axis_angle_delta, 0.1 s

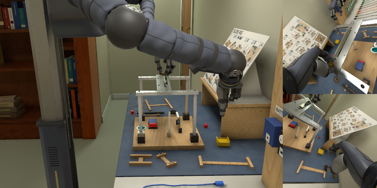R 529 -262 1034, 4 13 -99, 31 94 14, 44, tips 15 18 124, 24 76 125, 6 76 125, -10 40 66, -21 39 60. L 368 106 1074, 1 0 -100, -80 60 -1, 15, tips 14 -32 125, 23 -62 125, 5 -62 125, -10 -43 56, -22 -42 51. Base. Camera 251 -1112 1362, 1 95 -30, 100 -2 -2

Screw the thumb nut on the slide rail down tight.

right position: 0.0 0.0 0.0; gripper: 4.4; thumb: 0.0 0.0 0.0; index: 0.0 0.0 0.0; middle: 0.0 0.0 0.0; ring: 0.0 0.0 0.0; little: 0.0 0.0 0.0
left position: -0.1 -0.1 0.0; rotation: -0.13 0.15 -0.98 2.6; gripper: 0.1; thumb: -0.4 -3.3 -1.4; index: -0.2 1.5 -0.6; middle: 0.0 1.7 -0.8; ring: 0.0 0.0 0.0; little: 0.0 0.0 0.0
